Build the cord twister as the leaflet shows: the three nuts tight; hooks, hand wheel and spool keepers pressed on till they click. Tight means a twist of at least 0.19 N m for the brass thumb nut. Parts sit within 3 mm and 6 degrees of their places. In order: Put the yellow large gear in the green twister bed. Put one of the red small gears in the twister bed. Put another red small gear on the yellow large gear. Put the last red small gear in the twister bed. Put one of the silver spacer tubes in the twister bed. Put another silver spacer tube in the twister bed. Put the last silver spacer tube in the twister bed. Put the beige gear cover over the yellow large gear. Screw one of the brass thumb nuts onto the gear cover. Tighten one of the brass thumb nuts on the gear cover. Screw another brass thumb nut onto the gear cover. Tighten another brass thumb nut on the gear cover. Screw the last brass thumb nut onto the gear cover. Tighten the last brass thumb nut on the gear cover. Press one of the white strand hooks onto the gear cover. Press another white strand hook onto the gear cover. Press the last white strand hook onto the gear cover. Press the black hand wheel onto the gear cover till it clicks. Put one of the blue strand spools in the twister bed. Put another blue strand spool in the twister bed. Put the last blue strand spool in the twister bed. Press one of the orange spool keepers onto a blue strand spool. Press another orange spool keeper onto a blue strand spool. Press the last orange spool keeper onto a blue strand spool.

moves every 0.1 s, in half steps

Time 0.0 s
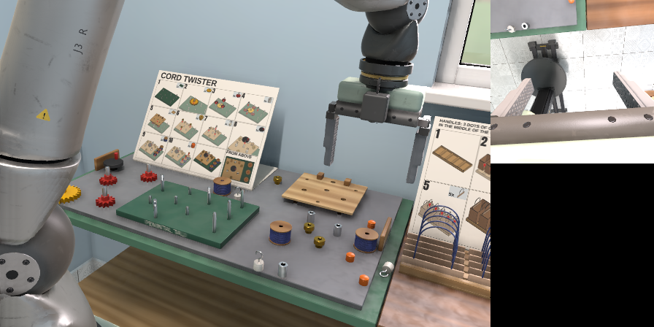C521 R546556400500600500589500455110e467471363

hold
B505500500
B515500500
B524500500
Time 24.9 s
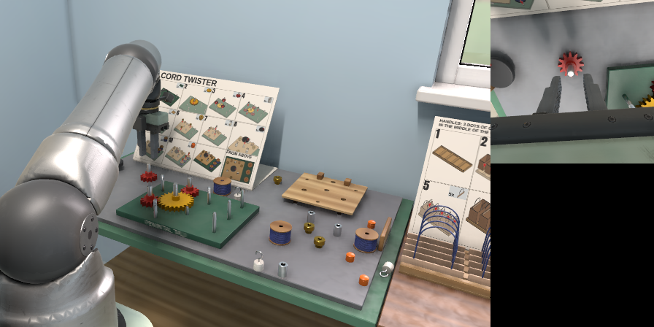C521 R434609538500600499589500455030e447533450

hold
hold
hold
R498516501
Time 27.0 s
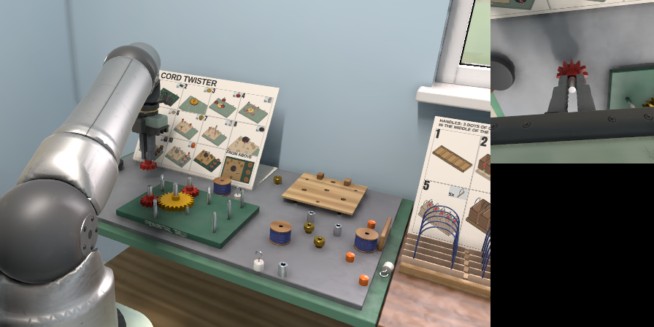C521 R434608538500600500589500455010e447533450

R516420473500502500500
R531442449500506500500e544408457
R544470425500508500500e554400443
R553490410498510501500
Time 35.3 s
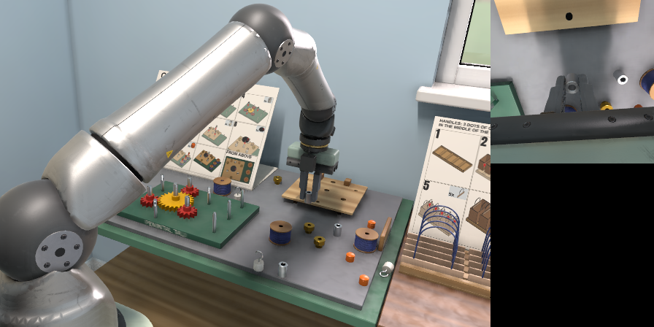C521 R540609486501600500589499455017e503512414

R424440512
R406464516
R399486514
R394498514
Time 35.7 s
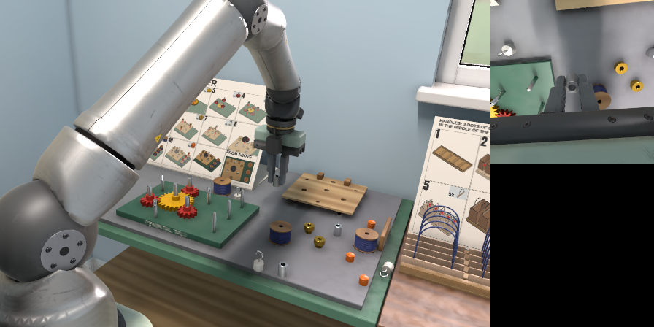C521 R518602489501600500589499455017e493501413

R394500517
R396500516
R396500516
R397504515e464488514
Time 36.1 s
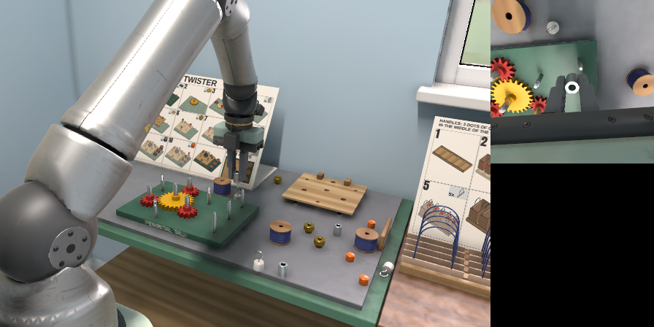C521 R495602492501600500589499455017e482496416

R404508515e468494516
R428514511
R455518508
R481514503
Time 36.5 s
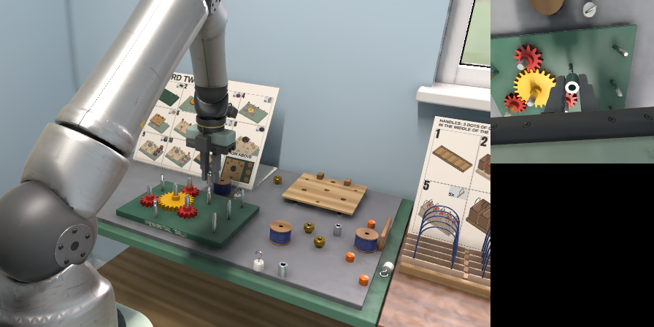C521 R481606494501600500589499455017e477496420

hold
hold
hold
R500504500
R500510500
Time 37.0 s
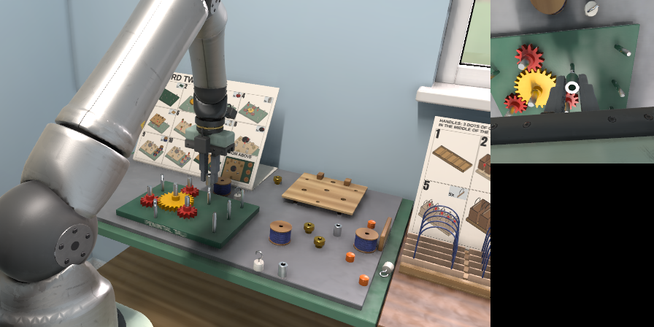C521 R481606494500600500589500455017e476496420

R500512500
R500514500
R500524500
R500534500
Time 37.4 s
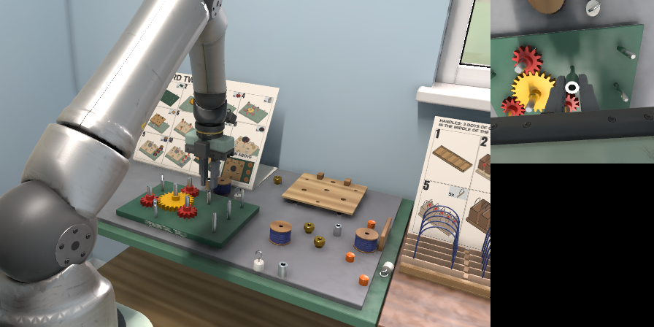C521 R481610494501600500589500455017e477498422

R500540500
R500540500
R499534498
R500522500
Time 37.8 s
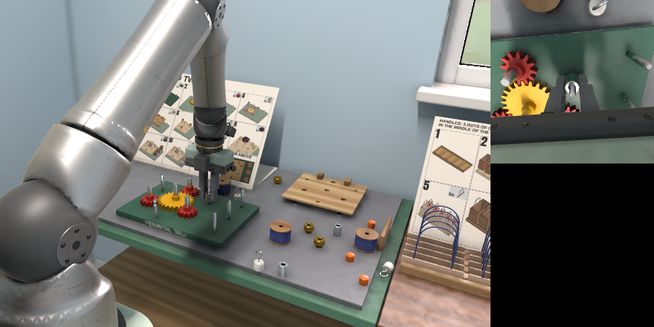C521 R481618494500600500589500455017e478502425

R502512499
hold
hold
R500502500499500498514
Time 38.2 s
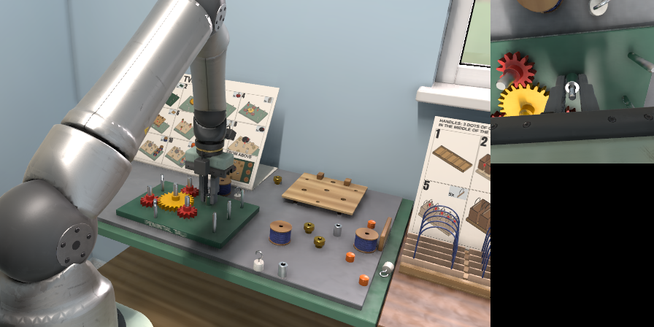C521 R481620494500600500589500455017e478502425

R500502500499500498509
hold
R500498500
R500486500500500500504
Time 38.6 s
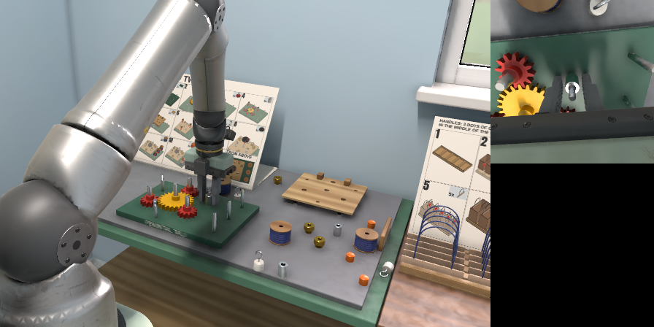C521 R481620494501600500589499455026e477502426

R500466500
R502442499
R506418498
R531426489
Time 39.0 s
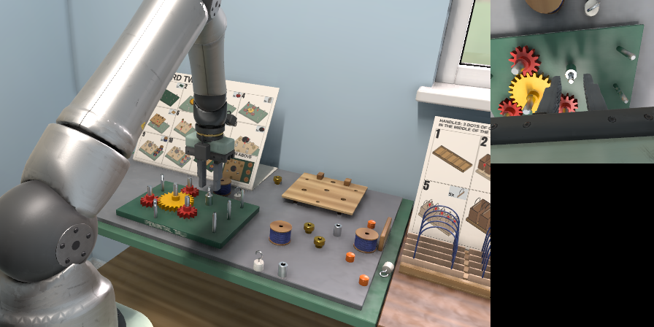C521 R481607494501600500589499455030e476496420

R570462478e533488466
R597492472499500503500
R603500468
R602500466
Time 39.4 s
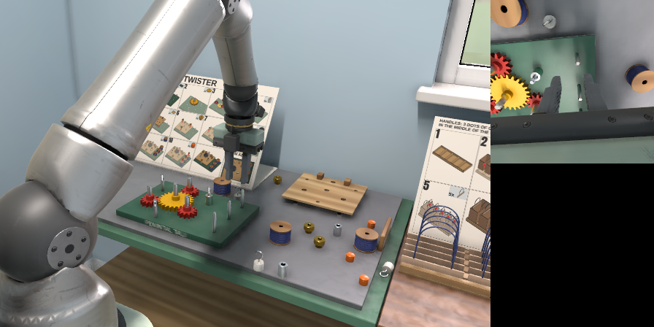C521 R500602488500600500589500455030e485495414

R603500468
R603500468
R602500469
R602502469
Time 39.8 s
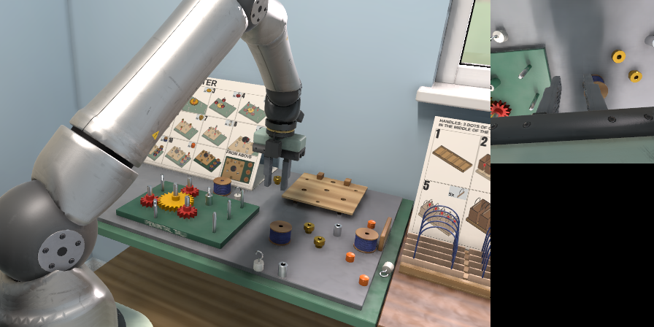C521 R523602481500600500589500455030e494498409

R603500468
R602500466
R602500469
R591516471e545538485
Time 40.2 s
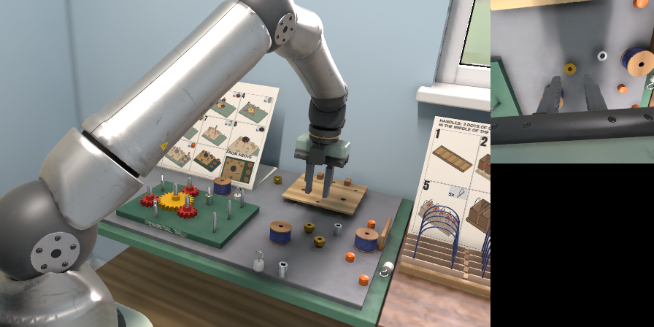C521 R546602475500600500589500455030e503504406

R573542476
R546556486
R518552495
R503534498
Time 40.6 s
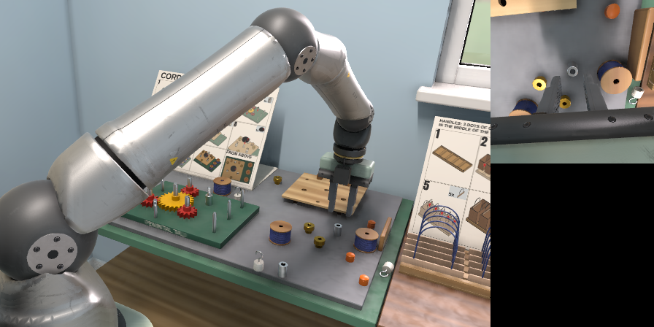C521 R557613471500600499589500455030e511513406

R500514500
hold
hold
R500516500
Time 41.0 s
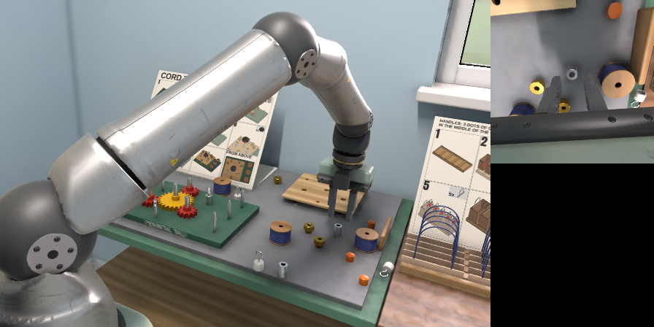C521 R557614471500600500589500455030e511514406

R498530501
R498536501
R500532500
R500526500
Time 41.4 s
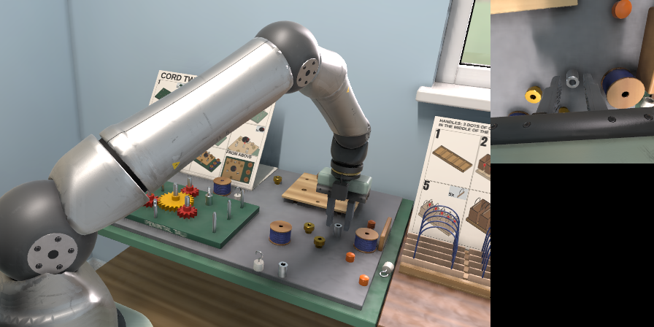C521 R557622471500600500589500455030e512517407

R500520500
R500510500
hold
R500500500502500499470
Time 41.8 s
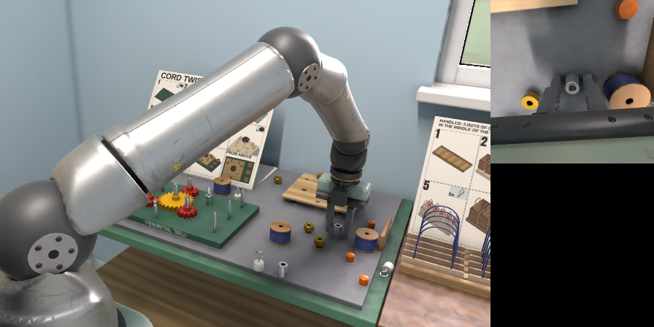C521 R557624471500600500589500455030e513519408

hold
hold
hold
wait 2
R500480500
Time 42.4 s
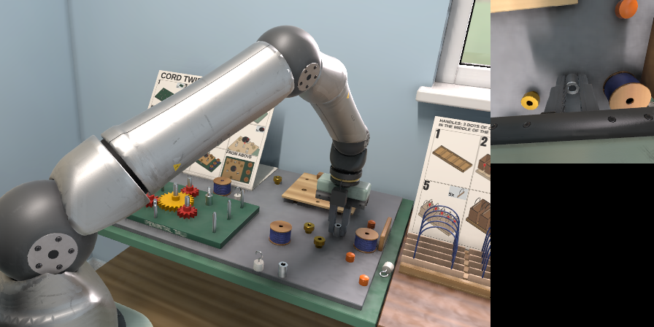C521 R557624471501600500589500455016e513518408

R498456501
R487430502
R468416502
R439424502
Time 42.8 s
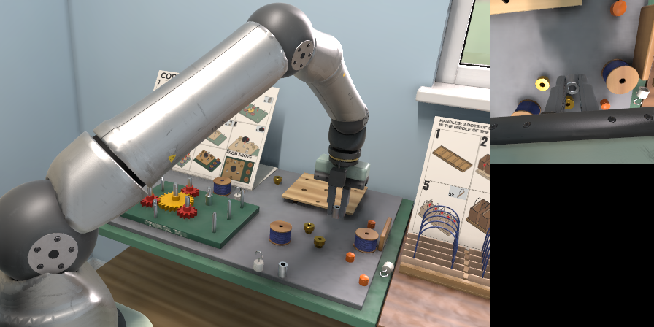C521 R554610471501600501589500455016e508509405

R414446504
R398470505e455446489
R391488505
R388498504
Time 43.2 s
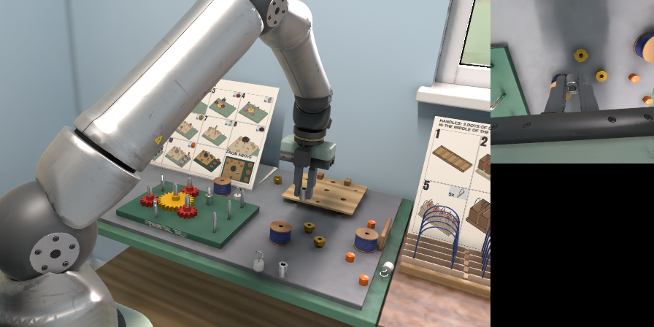C521 R532602472501600500589499455016e497496403

R388500504
R389500506
R389500506
R388500504
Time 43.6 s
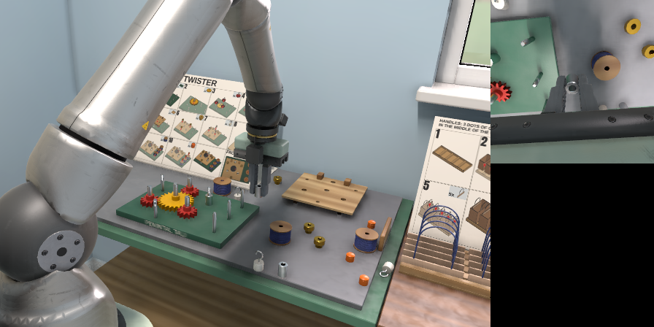C521 R507602473501600500589499455016e486489404

R388500504
R389500506
R389500506
R389500506e461488509
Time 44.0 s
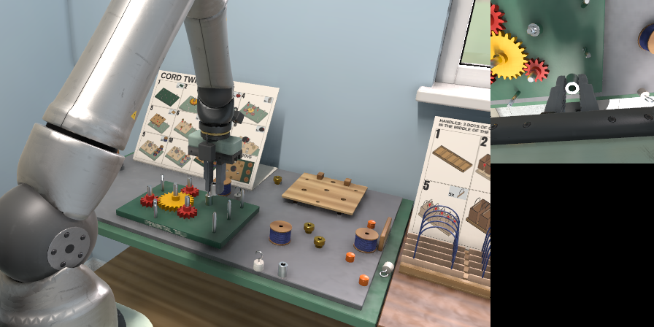C521 R482602474501600500589499455016e474484406

R389502506
R391504505
R395508504
R423514503
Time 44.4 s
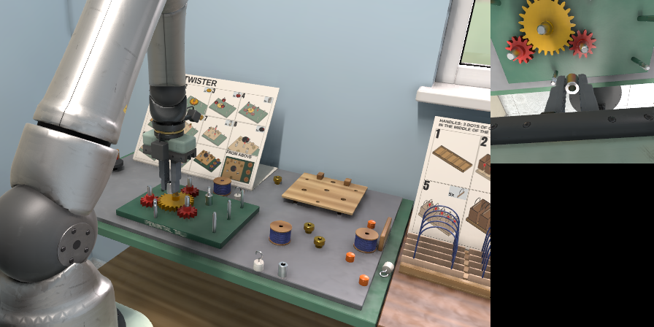C521 R457603475501600500589499455016e465483409

R452518503
R477514501
hold
hold
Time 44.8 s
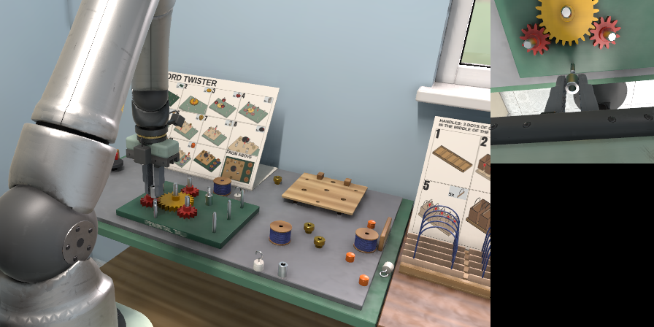C521 R451606475501600500589500455016e462484411

hold
R501504502
R501508502
R500512500
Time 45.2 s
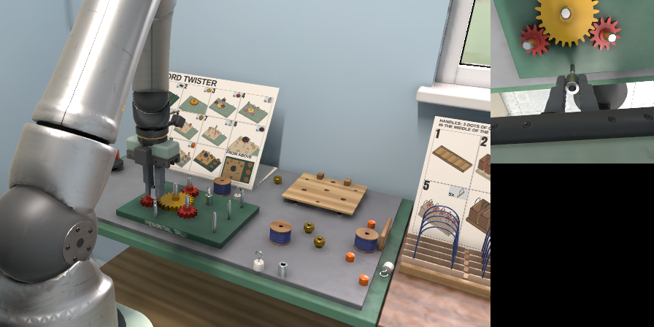C521 R451607475500600500589500455016e462484412

R502514499
R502524499
R500534500
R500538500
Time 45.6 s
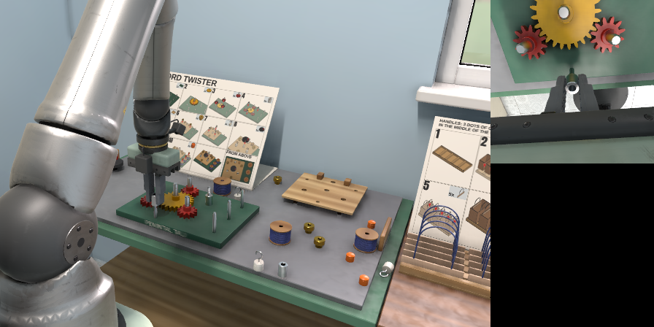C521 R451612475501600500589500455016e463487415

R500540500
R500534500
R500522500
R500510500
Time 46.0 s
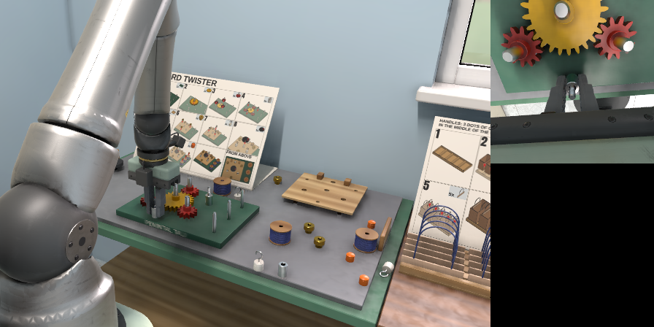C521 R451620475501600500589500455016e463490419

hold
hold
R500500500500500500514
R500500500500500500510
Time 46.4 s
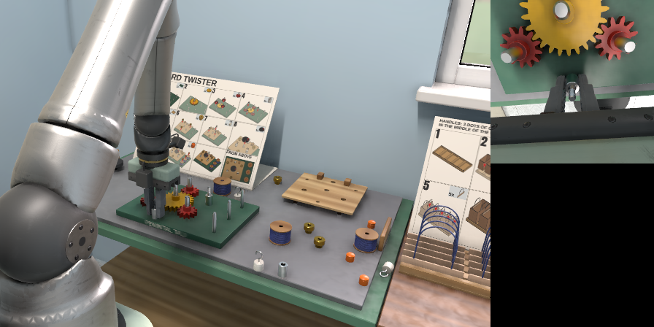C521 R451620475501600500589500455029e463490420

hold
hold
R500496500500500500510
R500478500
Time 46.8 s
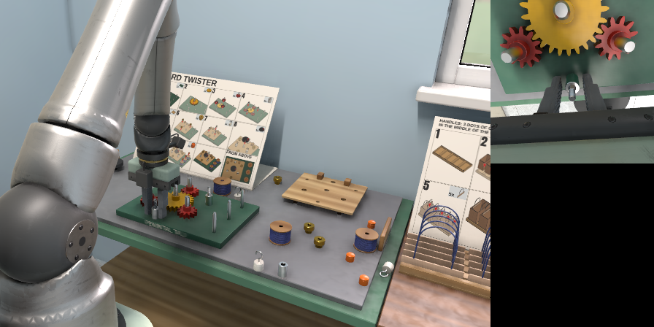C521 R451620475501600500589500455036e463490420

R502456499
R508432495
R522424486498498501500
R550450467498496501500
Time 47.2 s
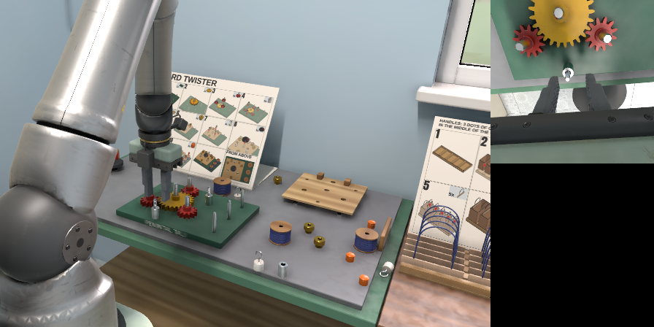C521 R454606473500600500590500456036e463483410

R578486451500494500500e535482451
R591500442500494500500
R593500441500494500500
R590500444500492500500
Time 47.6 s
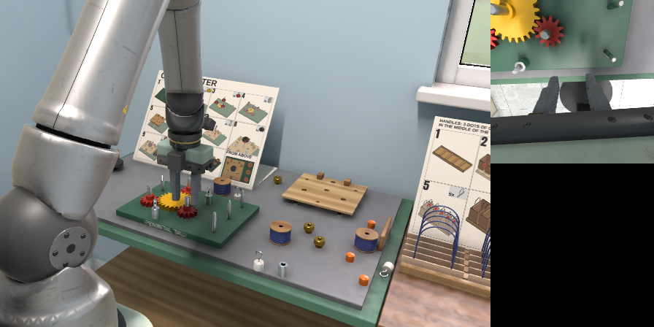C521 R473604462500600501592500460036e470479399

R591502442498492501500
R591500442500494500500
R589500442499494498500
R589500442499494498500
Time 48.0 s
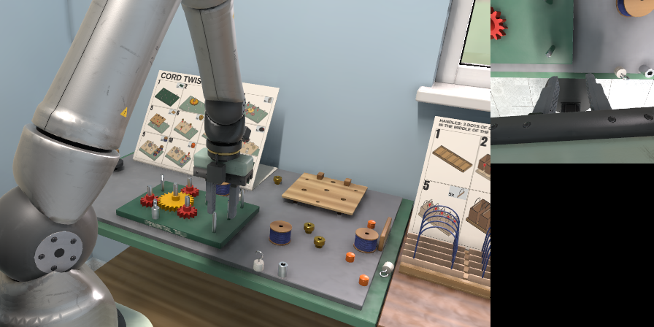C521 R493604449500600500594500465036e477478391

R591500442500494500500
R591500442500494500500
R588504445500494500500
R578520451500496500500e545516478
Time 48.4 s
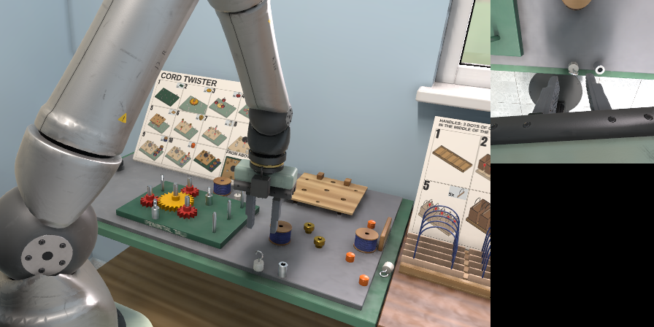C521 R513604436500600501595500470036e484479383

R565538460499496498500e550524489
R536546479e539524505
R510544493e527522516
R500526500500500500500e513512513
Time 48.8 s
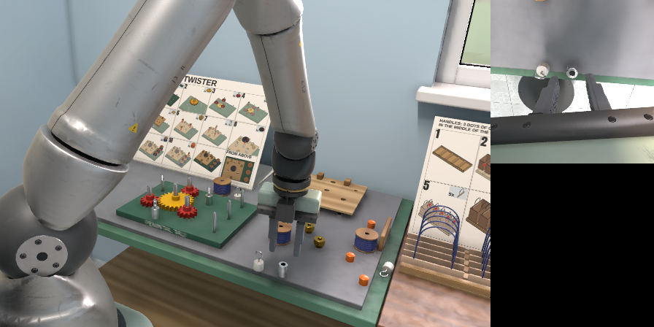C521 R522614431500600500596500472036e493484383

hold
hold
hold
hold
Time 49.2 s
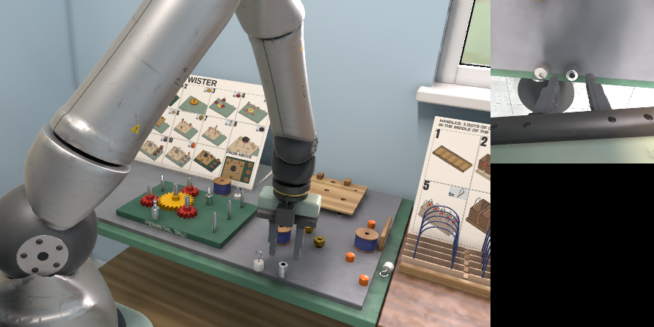C521 R522615431500600500596500472036e493484384

R499514498
R499530498
R500534500
R500532500
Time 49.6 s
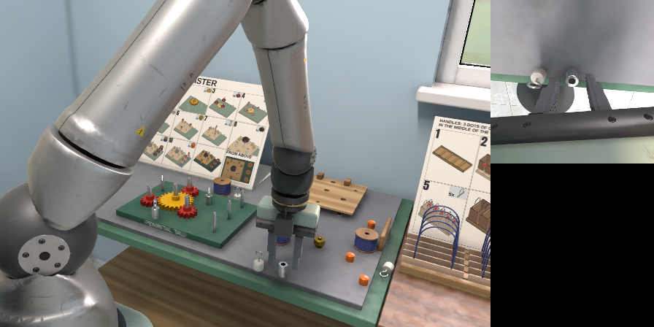C521 R522621431500600500596500472036e496487386

R500526500
R500518500
R500510500
hold
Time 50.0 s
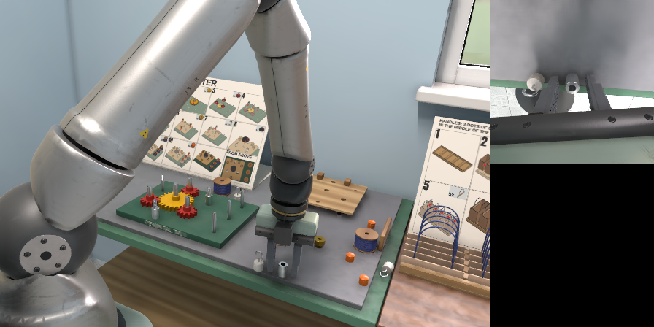C521 R522624431500600500596500471036e498489388

hold
R500500500500500500464
hold
hold
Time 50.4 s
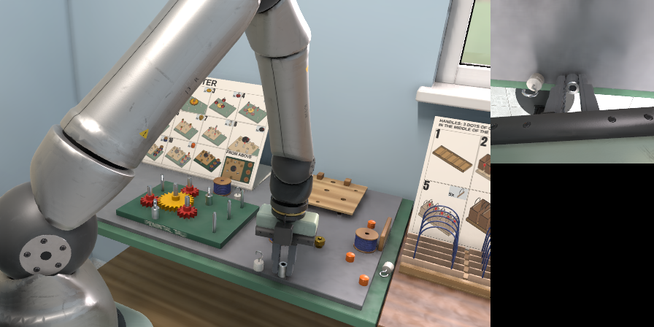C521 R522624431500600500596500471016e498489388

hold
hold
hold
R500478500
R498454501
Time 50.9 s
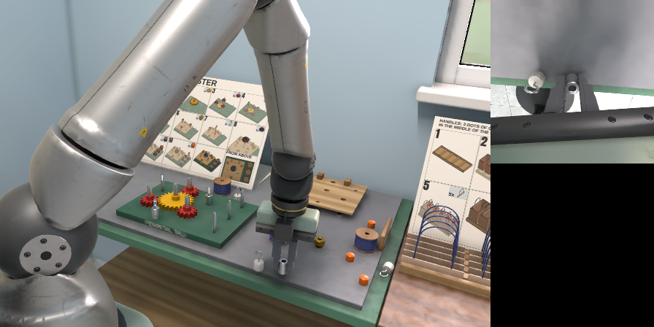C521 R522621431500600500596500472016e497488387

R491428508
R483412521
R463418541
R443438563
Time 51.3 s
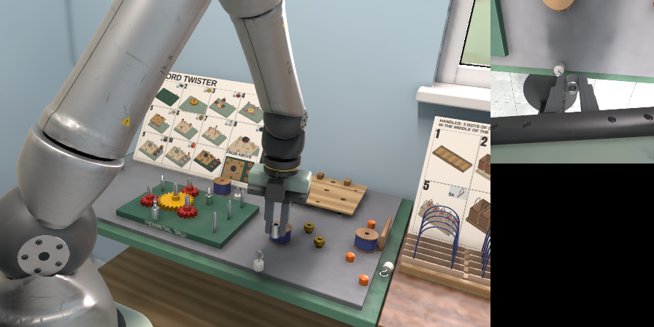C521 R516603438500600500596500471016e486480382

R430466579
R425488583
R424500585
R423500587e491516549
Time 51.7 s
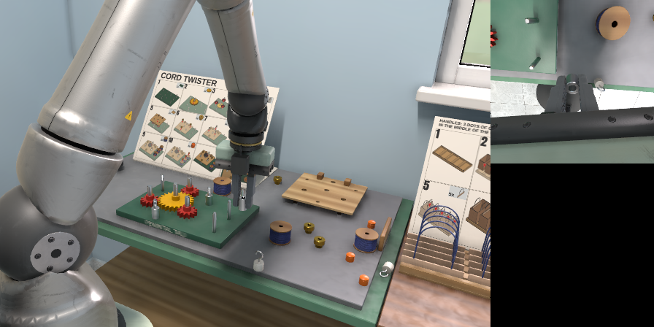C521 R499600456500600500596500471016e480480391

R420500586
R423500587
R423502587
R424500585
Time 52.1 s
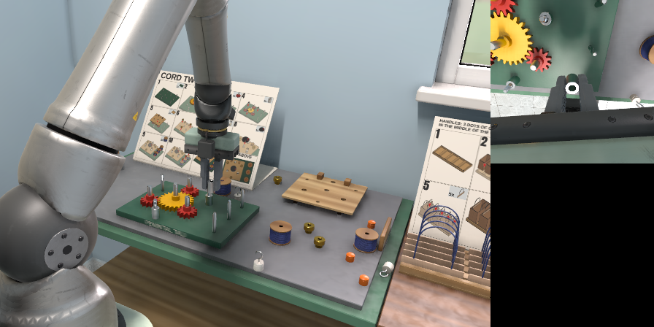C521 R481600475500600500596500471016e477484404

R423500584
R423500587
R423500587
R423502587
